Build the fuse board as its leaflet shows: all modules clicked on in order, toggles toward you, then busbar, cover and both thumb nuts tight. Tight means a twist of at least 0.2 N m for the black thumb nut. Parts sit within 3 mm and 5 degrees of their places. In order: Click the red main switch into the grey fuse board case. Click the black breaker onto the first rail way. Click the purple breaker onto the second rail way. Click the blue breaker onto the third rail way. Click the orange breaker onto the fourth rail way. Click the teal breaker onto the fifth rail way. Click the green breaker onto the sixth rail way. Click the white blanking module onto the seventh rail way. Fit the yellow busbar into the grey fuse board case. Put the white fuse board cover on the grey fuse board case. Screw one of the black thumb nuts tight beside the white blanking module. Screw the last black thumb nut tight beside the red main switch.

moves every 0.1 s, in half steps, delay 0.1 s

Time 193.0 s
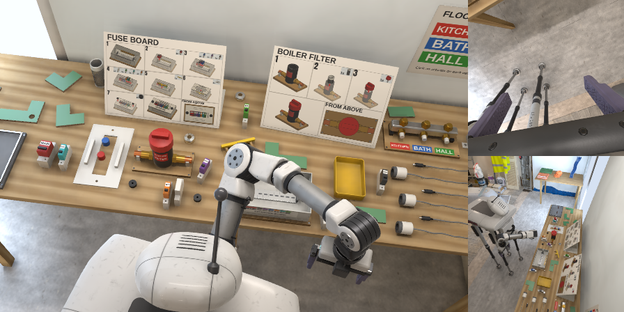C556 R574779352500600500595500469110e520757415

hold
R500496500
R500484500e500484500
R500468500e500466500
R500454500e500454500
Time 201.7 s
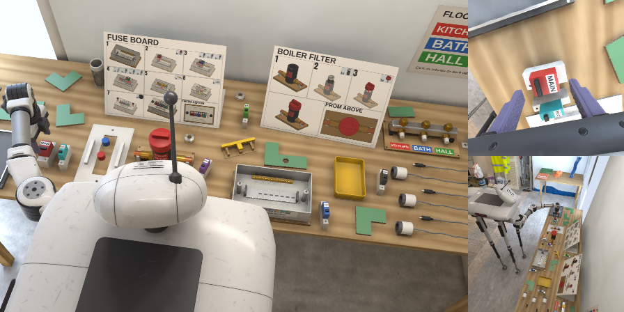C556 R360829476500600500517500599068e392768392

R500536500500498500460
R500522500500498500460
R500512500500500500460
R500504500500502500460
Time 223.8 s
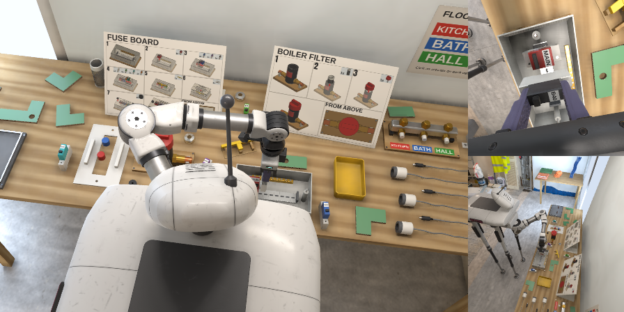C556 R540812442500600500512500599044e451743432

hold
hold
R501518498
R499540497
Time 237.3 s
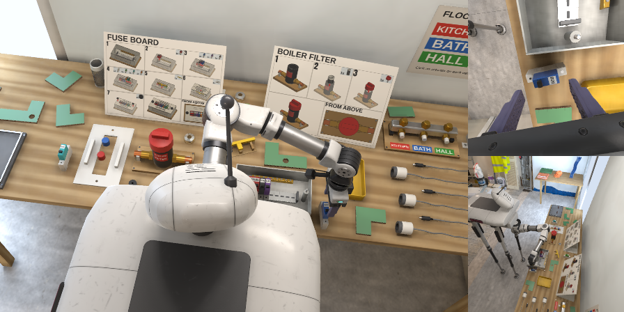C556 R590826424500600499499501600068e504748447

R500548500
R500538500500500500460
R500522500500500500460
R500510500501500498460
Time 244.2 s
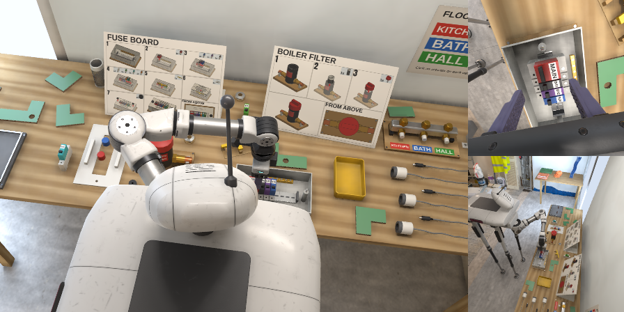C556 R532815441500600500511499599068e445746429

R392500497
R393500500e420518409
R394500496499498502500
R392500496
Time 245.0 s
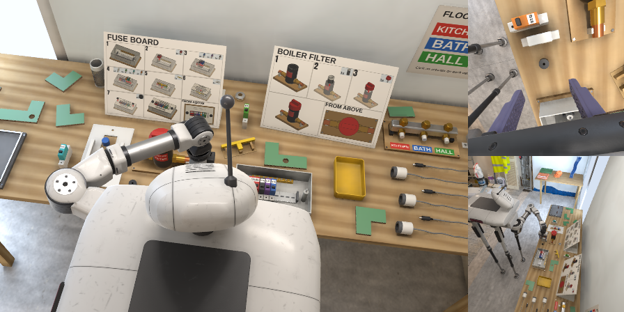C556 R486815439500600500510500599068e414752389

R392500496
R409510497
R439526499
R469536501
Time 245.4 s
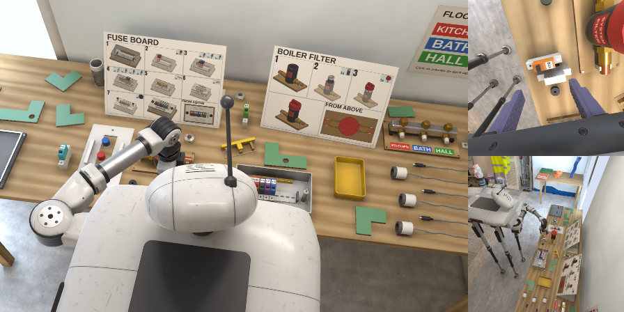C556 R466816439500600500510500599068e409755370

R488534501
R497522501
hold
hold
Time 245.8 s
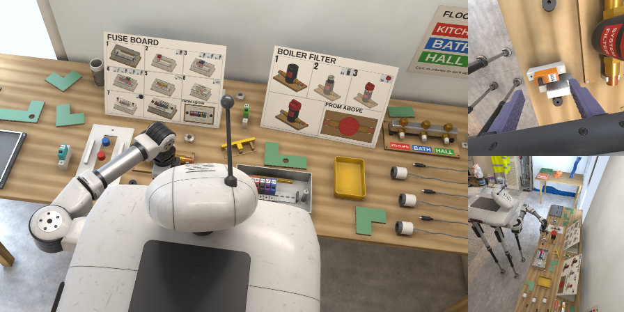C556 R464822439500600500510500599068e408758367

hold
R502520501
R504542502
R504556502
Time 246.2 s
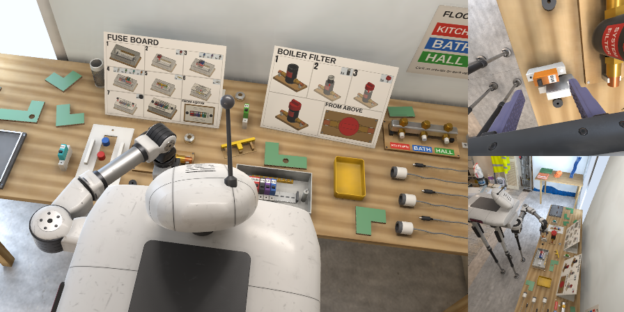C556 R464825439500600500510500599068e408759368

R502556501
R500548500
R502538501500500500460
R501524503500500500460
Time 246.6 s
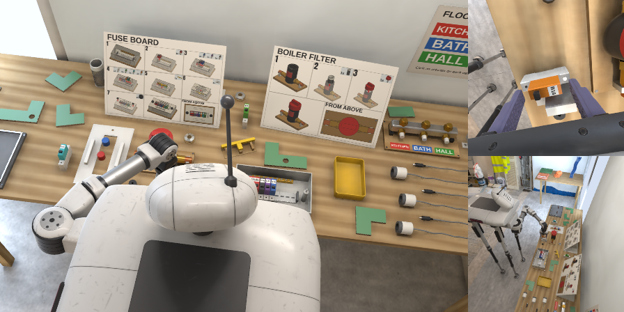C556 R464835439500600500510500599068e408764369

R499512502500500500460
R500504500500500500460
R500500500500500500460
R500500500500500500490
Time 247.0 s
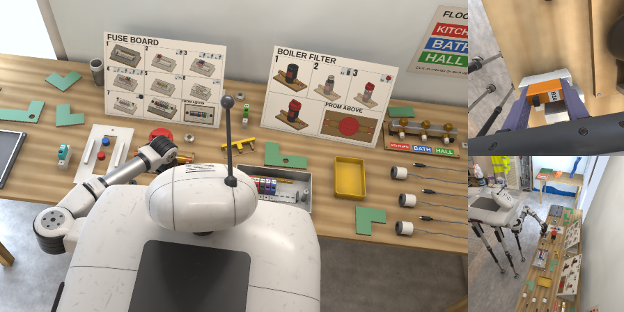C556 R464838439500600500510500599044e408766370

R500500500500500500490
R500500500500500500490
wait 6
R501476498
R501448498
R500420500e501466492
R501402503
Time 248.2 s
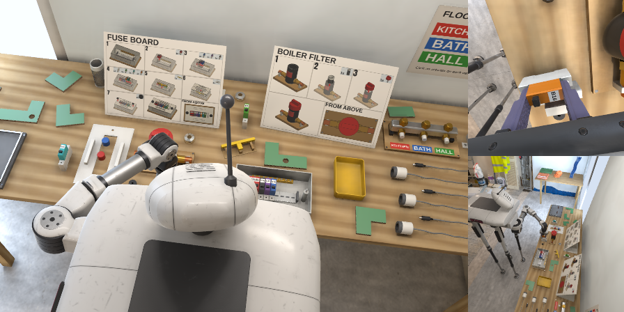C556 R464833439500600500510500599044e408763369

R509394504
R524398504
R560426503
R591458502
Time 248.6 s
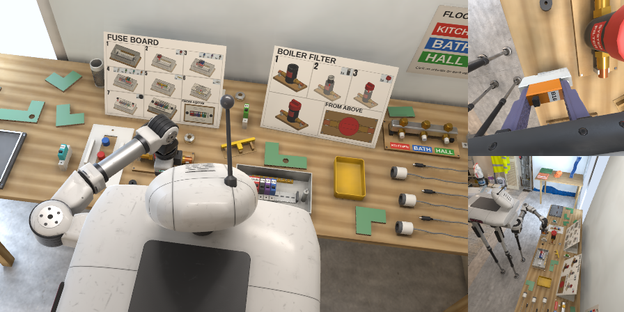C556 R467812440500600500510500599044e409753370

R609484501
R613494502
R616500501
R615502503
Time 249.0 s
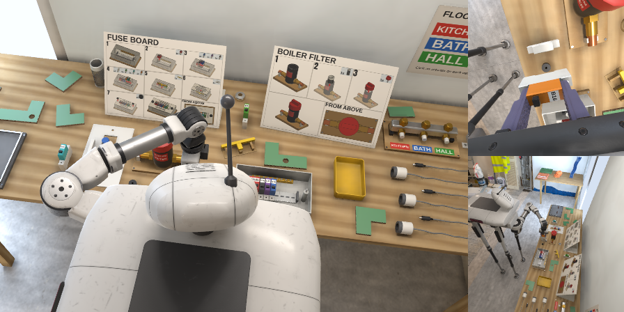C556 R487806440499600500510500599044e415746387

R617500504
R617498504
R619500503
R617502502501502498500
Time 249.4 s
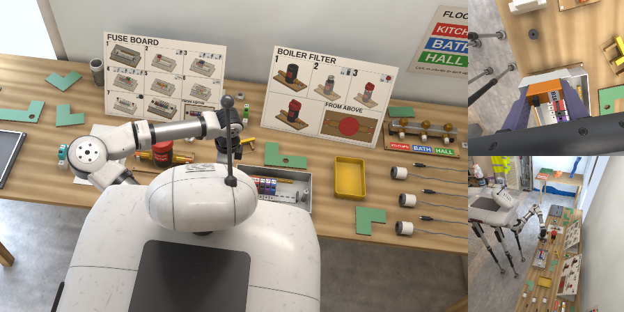C556 R512807441499600500510500599044e427741409

R617502502e589510595
R615500503e597526592
R614502501e602520581
R607506500
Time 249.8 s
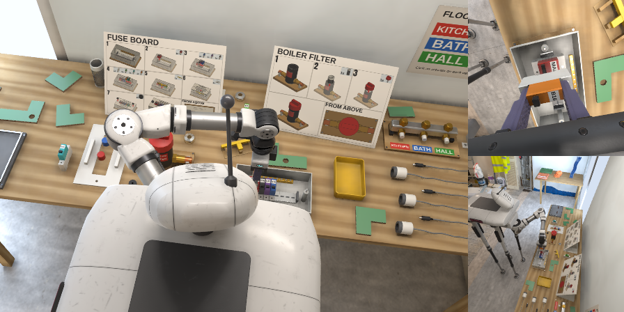C556 R536807441500600500511500599044e447742429

R578520498
R545532498
R515534500
R504526502
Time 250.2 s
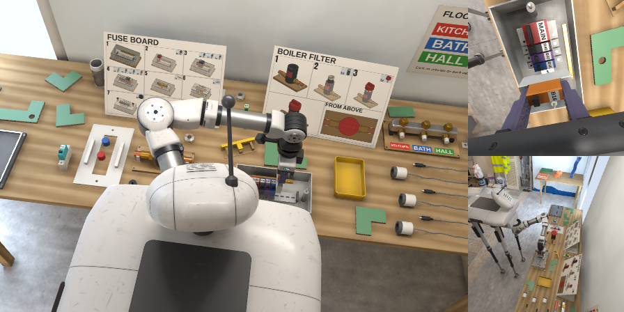C556 R553811441500600500511500599044e463744439

R499514502
hold
R498500499
hold
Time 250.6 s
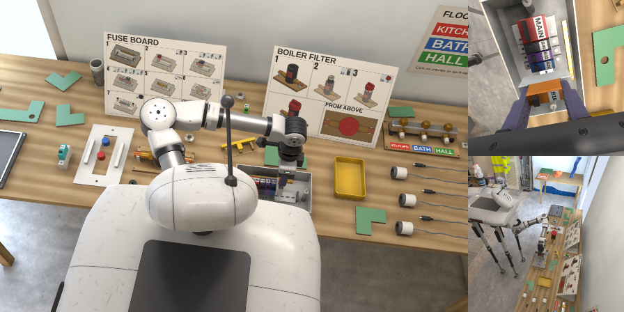C556 R553815441500600500511500599044e463745440

hold
hold
R503518499
R505538498
R505552498
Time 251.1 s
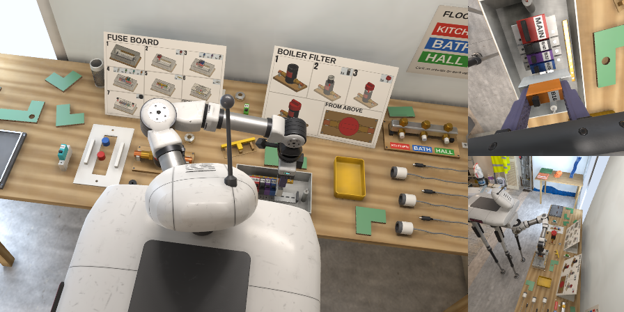C556 R553817441500600500511500599044e463746440

R503554499
R498550499
R496542500
R496534500
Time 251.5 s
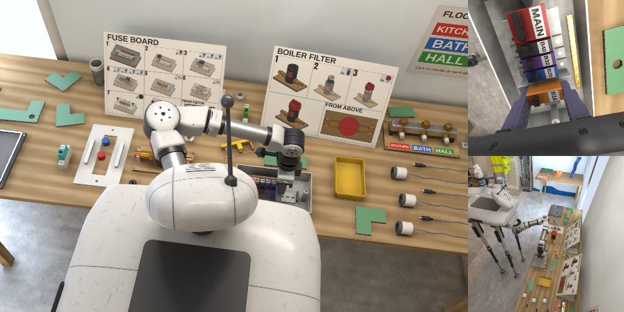C556 R554828441500600500511500599044e465751442

R497528501
R500524500
R500522500
R500520500
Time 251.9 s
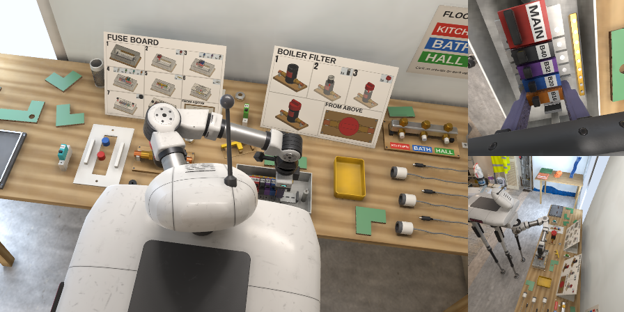C556 R553833441500600500511500599044e465754442

R500516500
R500508500
R500500500
R500498500
hold
